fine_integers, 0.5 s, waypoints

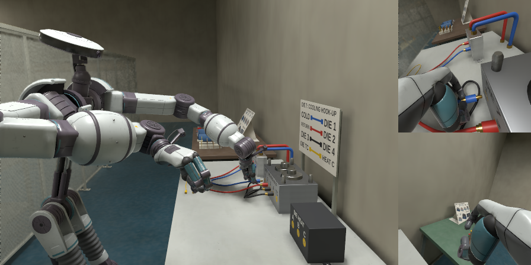R 556 -519 312, 51 -25 -83, 31 -84 44, 9, tips 24 38 134, 26 79 136, 9 54 93. L 822 248 42, 28 -8 -96, 21 -97 14, 0, tips 23 -45 132, 27 -69 134, 9 -56 79. Base. Camera 543 -1280 619, 0 98 -19, 100 -1 -3
55603,-51920,31168,26282,5953,6472,857,2425,3761,13355,2600,7902,13559,888,5416,9254,82205,24779,4191,29824,3426,4050,0,2331,-4482,13176,2745,-6915,13405,889,-5626,7879,0,0,0

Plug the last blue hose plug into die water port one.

55594,-51907,31187,26281,5956,6475,854,2446,3729,13269,2571,7934,13564,888,5349,9224,83181,24785,4315,29823,3413,4076,0,2834,-6724,11876,3237,-4737,11996,891,-5636,7880,-1,0,-1
